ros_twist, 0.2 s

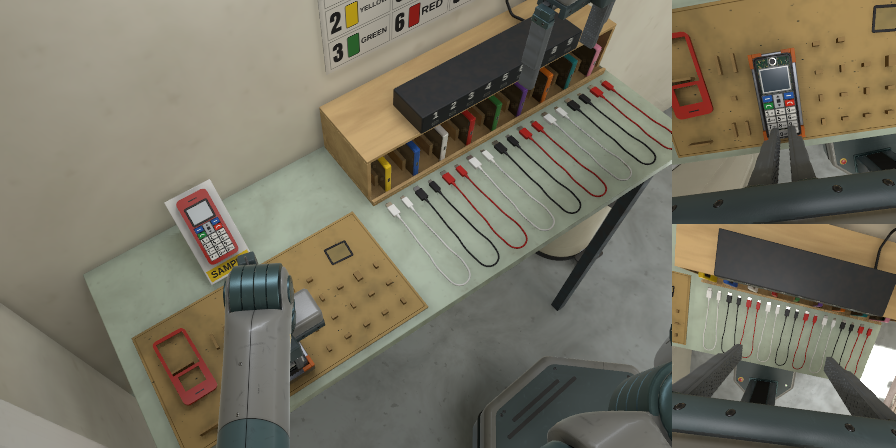R 514 -93 276, 0 0 -100, 0 -100 0, 128. L 457 497 43, 0 0 -100, -9 -100 0, 13. Base. Camera 155 559 904, 46 -27 -85, -60 -80 -7

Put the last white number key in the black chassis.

right_twist: {linear: {x: 0.000, y: 0.000, z: 0.000}, angular: {x: 0.00, y: 0.00, z: 0.00}}
right_gripper: {position: 0.128}
left_twist: {linear: {x: 0.001, y: 0.002, z: -0.002}, angular: {x: 0.00, y: 0.00, z: 0.00}}
left_gripper: {position: 0.028}
cmd_vel: {linear: {x: 0.000, y: 0.000}, angular: {z: 0.00}}
